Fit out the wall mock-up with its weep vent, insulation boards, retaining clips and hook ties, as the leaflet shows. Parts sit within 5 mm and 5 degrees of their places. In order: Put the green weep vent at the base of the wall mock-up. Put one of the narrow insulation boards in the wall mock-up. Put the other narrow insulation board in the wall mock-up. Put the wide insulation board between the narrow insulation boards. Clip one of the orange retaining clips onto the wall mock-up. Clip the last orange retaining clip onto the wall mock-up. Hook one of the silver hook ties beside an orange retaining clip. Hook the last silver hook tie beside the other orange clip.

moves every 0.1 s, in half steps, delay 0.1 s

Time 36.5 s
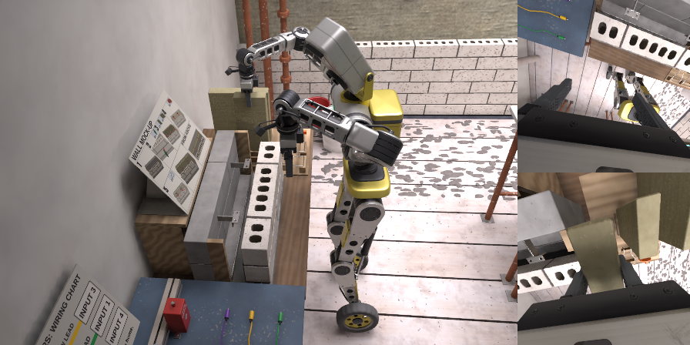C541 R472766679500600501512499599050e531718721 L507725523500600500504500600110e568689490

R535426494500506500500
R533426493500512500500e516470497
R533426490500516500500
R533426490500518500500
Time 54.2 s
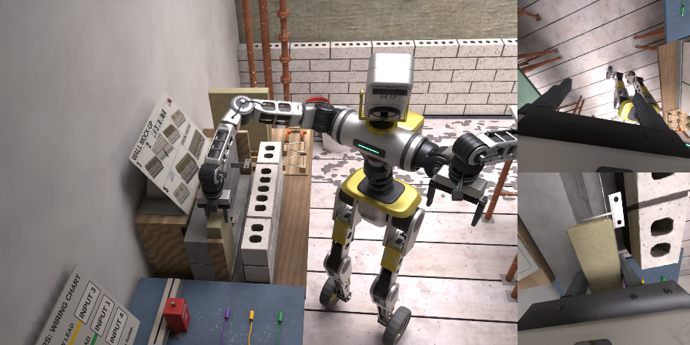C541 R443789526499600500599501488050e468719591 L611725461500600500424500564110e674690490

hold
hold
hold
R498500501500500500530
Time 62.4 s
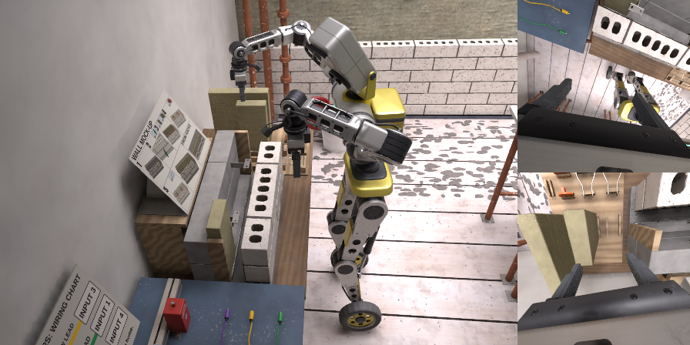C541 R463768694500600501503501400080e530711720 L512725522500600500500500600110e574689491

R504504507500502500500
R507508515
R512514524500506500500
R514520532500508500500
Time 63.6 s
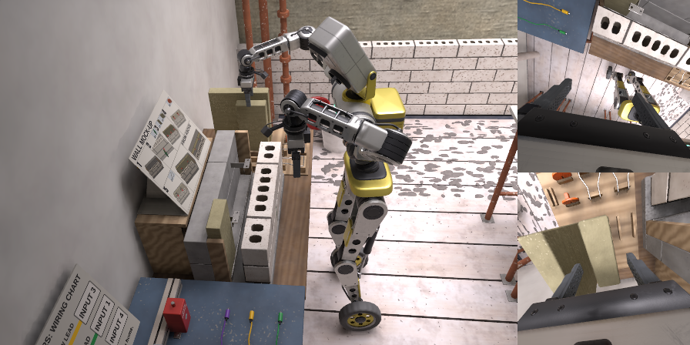C541 R469787708500600500488500401080e538722727 L512725522500600500500500600110e574689491

R501548502
R501542502e497522503
R501530502
R500520500498502501500
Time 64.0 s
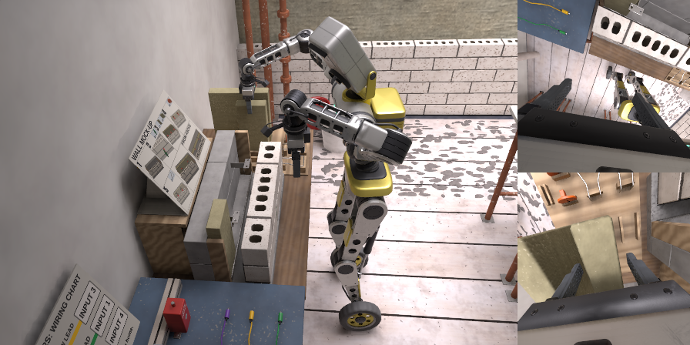C541 R470796708500600500488500401080e537726728 L512725522500600500500500600110e574689491

hold
R500502500
hold
hold
R500500500500500500460
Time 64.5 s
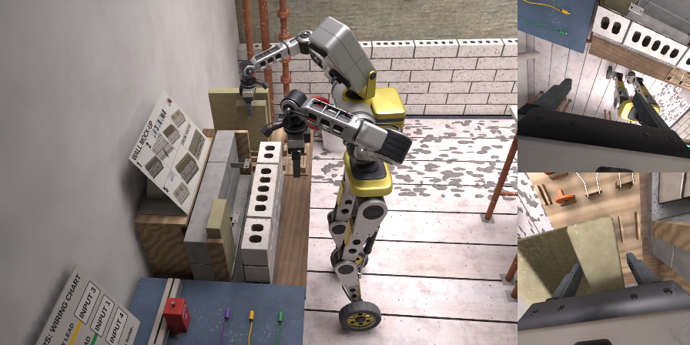C541 R470797708500600500487500401080e537726728 L512725522500600500500500600110e574689491

R500500500500500500460
R500500500500500500460
R500500500500500500490
R500500500500500500490
R500500500500500500490
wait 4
R498486501
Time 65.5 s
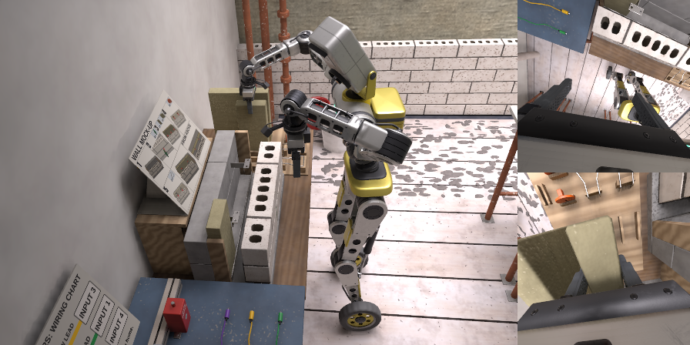C541 R470797708500600500487500401050e537726728 L512725522500600500500500600110e574689491

R498472501
R499454498
R499440496
R502428496500498500500
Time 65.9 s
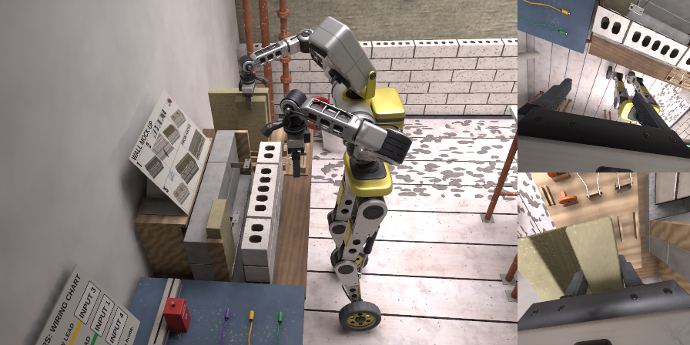C541 R469788708500600500487500401050e538724728 L512725522500600500500500600110e574689491

R506424495
R513422494500498500500
R520424493500496500500
R523426491
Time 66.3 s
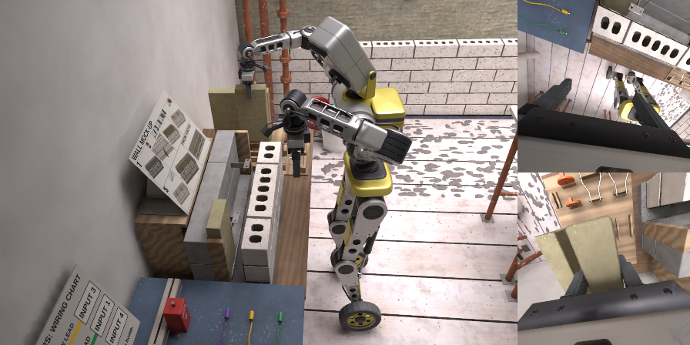C541 R472773707500600500489500401050e540721728 L512725522500600500500500600110e574689491

R525428486499498498500e513478500
R527430485499496498500
R527430485500494500500
R524434482500486500500
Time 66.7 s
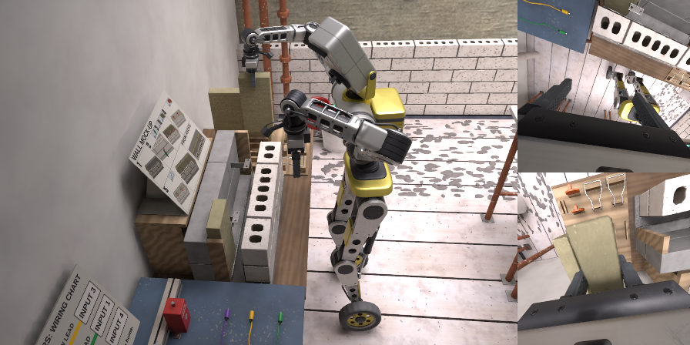C541 R478755704500600500492500400050e544717729 L512725522500600500500500600110e574689491

R522436476500476500500
R519436473500472500500
R519438473500472500500
R518442472500472500500
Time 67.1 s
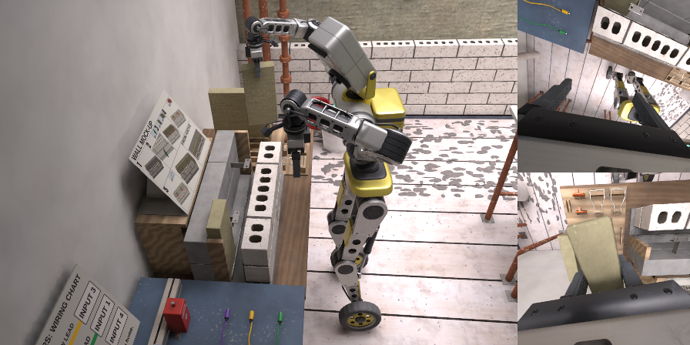C541 R482743699500600500509500400050e544714728 L512725522500600500500500600110e574689491

R517446470500474500500e497470487
R514456467500474500500
R513466466500472500500e500468484
R508480467500472500500
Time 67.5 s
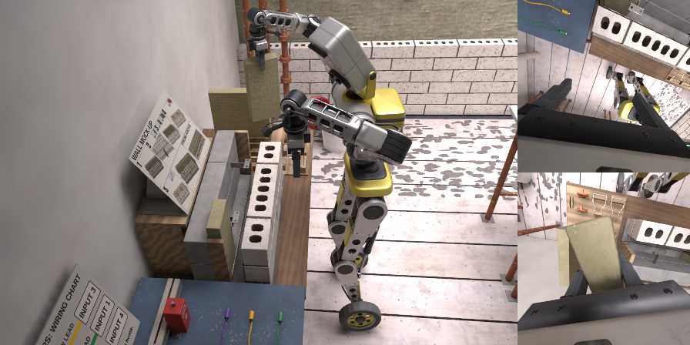C541 R486732691500600500533500406050e543706724 L512725522500600500500500600110e574690492

R504490468500472500500
R502498469500472500500
R502500469500474500500
R504500471500474500500
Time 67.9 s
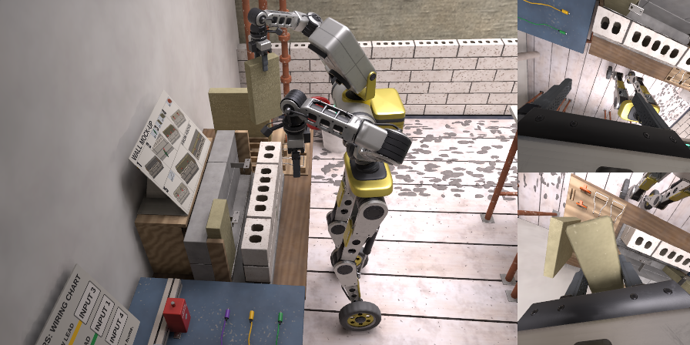C541 R487731684500600500552500414050e541704722 L512725522500600500500500600110e574690492

R504500473500472500500
R502500472499472498500
R500498469499472498500
R498498470500474500500
